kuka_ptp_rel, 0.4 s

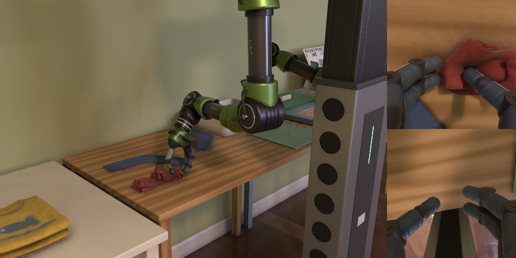R joints -14 -22 133 37 -93 119, 308 -97 161, 0 0 -100, -13 -99 0, 27, tips 0 -23 145, 12 22 146, -12 21 146. L joints -13 -13 101 -43 -95 -82, 373 241 20, 0 7 -100, 7 100 7, 27, tips 0 23 145, 12 -20 146, -12 -21 146. Torso joints 699. Base. Camera -611 1091 589, 69 -65 -31, -69 -73 -1

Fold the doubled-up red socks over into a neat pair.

R: PTP_REL {A1 -0.06, A2 -0.01, A3 0.02, A4 -0.03, A5 0.03, A6 0.04}
R: GRIP(26.8)
L: PTP_REL {A1 0.56, A2 -0.08, A3 0.17, A4 -0.04, A5 0.32, A6 -0.47}
L: GRIP(23.0)
L: SET_thumb({thumb_x 0.0, thumb_y 3.9, thumb_z -0.1})
L: SET_index({index_x 0.0, index_y 5.7, index_z 0.0})
L: SET_middle({middle_x 0.0, middle_y 5.4, middle_z 0.1})
